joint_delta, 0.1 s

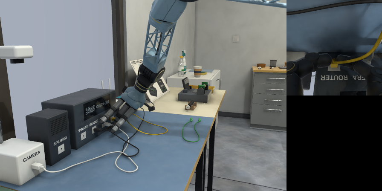R joints -2 76 -48 91 -62 -45 -4, 826 -379 37, 54 -9 -83, 24 97 5, 8, tips 0 -17 158, 30 124 157, 0 14 160, -30 125 157. Torso joints 603. Camera 603 678 382, 11 -97 -21, -99 -11 -1

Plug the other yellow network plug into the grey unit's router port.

R499499500503501500499510t500494500i500500500m500507500r500501499
